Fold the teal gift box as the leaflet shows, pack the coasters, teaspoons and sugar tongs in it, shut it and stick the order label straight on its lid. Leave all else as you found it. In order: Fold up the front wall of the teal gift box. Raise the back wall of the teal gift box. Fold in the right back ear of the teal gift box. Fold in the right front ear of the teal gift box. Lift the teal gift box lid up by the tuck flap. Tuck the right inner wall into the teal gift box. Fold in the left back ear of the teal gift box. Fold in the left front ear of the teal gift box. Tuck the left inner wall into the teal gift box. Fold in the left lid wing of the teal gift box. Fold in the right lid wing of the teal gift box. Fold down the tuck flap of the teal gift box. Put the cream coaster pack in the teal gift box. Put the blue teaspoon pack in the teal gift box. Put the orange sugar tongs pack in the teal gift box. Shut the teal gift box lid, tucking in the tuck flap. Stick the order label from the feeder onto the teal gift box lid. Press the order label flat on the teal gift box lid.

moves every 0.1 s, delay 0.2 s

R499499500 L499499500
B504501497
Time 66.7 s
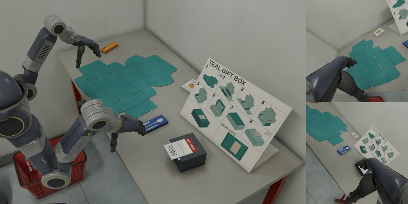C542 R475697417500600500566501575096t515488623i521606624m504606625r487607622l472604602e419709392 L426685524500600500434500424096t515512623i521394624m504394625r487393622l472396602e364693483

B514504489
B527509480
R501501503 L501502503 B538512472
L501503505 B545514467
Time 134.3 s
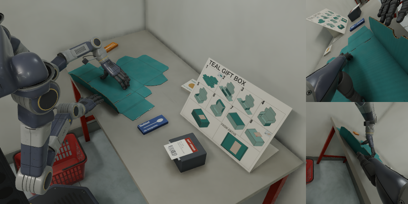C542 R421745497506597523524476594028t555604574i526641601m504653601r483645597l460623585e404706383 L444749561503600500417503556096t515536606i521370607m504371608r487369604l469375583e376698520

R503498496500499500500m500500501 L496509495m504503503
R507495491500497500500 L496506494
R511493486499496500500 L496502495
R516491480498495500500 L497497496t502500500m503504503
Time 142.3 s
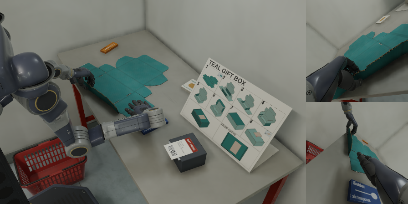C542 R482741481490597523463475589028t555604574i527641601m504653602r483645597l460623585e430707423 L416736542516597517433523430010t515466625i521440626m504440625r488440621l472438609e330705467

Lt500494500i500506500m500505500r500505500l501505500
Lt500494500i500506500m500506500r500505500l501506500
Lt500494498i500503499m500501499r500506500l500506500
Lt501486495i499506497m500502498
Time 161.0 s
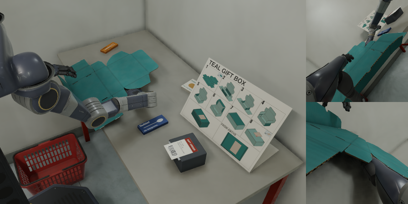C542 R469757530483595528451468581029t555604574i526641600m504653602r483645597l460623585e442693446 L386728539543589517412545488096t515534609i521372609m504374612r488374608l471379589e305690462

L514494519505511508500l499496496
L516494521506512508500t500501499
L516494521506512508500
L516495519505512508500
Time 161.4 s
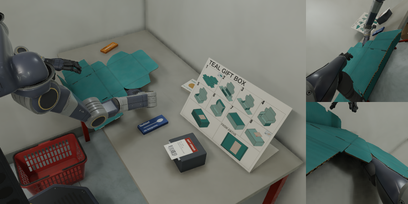C542 R469757530483595528451468581029t555604574i526641600m504653602r483645597l460623585e442693446 L391725547536592517407536506096t515536607i521370607m504369608r488369604l470376585e308696479

Ri500500499 L516495518505512508500
L515495518506512507500
L514495517506512506500
Ri501504495 L511498513507512504500
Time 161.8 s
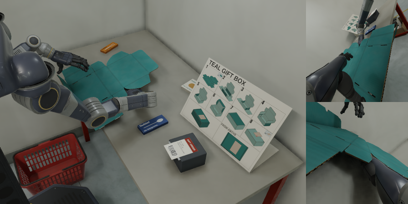C542 R469757530483595528451468581028t555604574i526639602m504653602r483645597l460623585e442693446 L398724556528594517406523525096t515537606i521370607m504369608r488369604l470376585e312698500

L507501509507513502500
L504503507507514500500
L502505506508514499500
Ri500503496 L501506505508514499500
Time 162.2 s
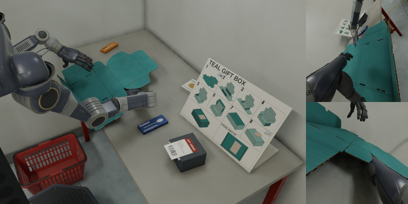C542 R469757530483595528451468581028t555604574i527640601m504653602r483645597l460623585e442693446 L401725562529593522414515548096t515537606i521370607m504369608r488369604l470376585e312694513

L502506504507514500500
L502506505507513500500
L501507505507513499500
L501507504507513499500
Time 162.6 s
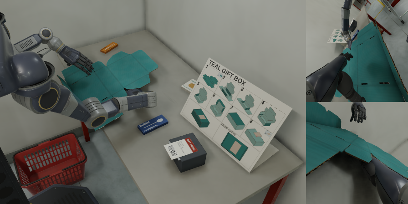C542 R469757530483595528451468581028t555604574i526640601m504653602r483645597l460623585e442693446 L402727564533591525424510564096t515537606i521370607m504369608r488369604l470376585e313691519

L501507503506512499500
L500509501505509499500
L500513500504506500500
L499516499502504500500
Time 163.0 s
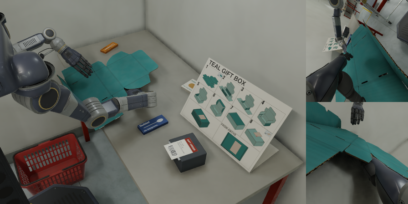C542 R469757530483595528451468581028t555604574i526640601m504653602r483645597l460623585e442693446 L403731566539588526437505577096t515537606i521370607m504369608r488369604l470376585e314690523

L499517499501502499500
L498517498501502499500
L498516498501502499500
L498514498
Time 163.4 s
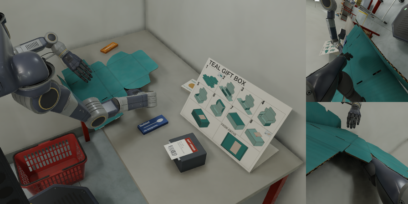C542 R469757530483595528451468581028t555604574i526640601m504653602r483645597l460623585e442693446 L402739566541587527441504580096t515537606i521370607m504369608r488369604l470376585e316692522

L499513498501501500500
L499510498
L500506499
L500505500
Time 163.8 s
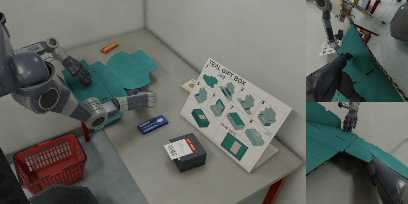C542 R469757530483595528451468581028t555604574i526640601m504653602r483645597l460623585e442693446 L402744566542587527442503581096t515537606i521370607m504369608r488369604l470376585e317693520

L500505500
L500504499
L500505499i500501501
L500507499
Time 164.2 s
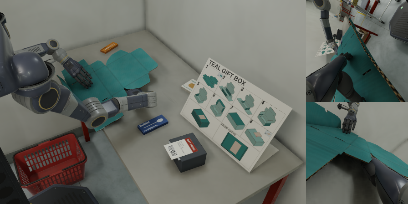C542 R469757530483595528451468581028t555604574i526640601m504653602r483645597l460623585e442693446 L402746566542587527442503581096t515537606i521369606m504369608r488369604l470376585e317693521

L500507499i501502502
L500508499i502502502
L501509500t503499501i503503503
L501509500i504503503
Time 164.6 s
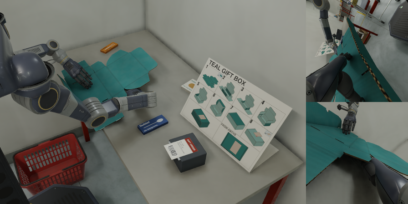C542 R469757530483595528451468581028t555604574i526641601m504653602r483645597l460623585e442693446 L402748566542586527442503581096t513537605i518369605m504369608r488369604l470376585e318694520

L501509500i505504503
Rt502500500i500503495 Lt505499501i505505504
Li506505504
Rt500501500i501504494 Lt506499502i506506505
